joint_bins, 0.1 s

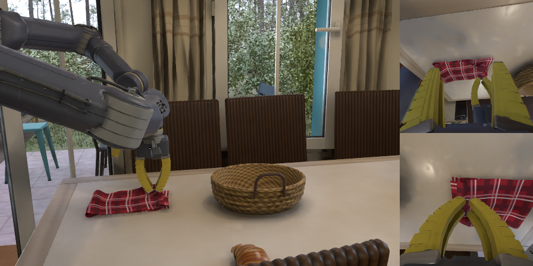R joints 65 -1 -92 84 -147 105 143, 495 140 815, 0 -1 -100, -100 0 0, 5. L joints 85 64 -115 120 -109 56 130, 440 282 872, 0 -37 -93, 100 3 -1, 100. Camera 503 -939 1225, 11 97 -22, 99 -12 -2

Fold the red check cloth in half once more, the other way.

126 126 127 124 127 126 127 15 128 128 128 128 128 128 128 231
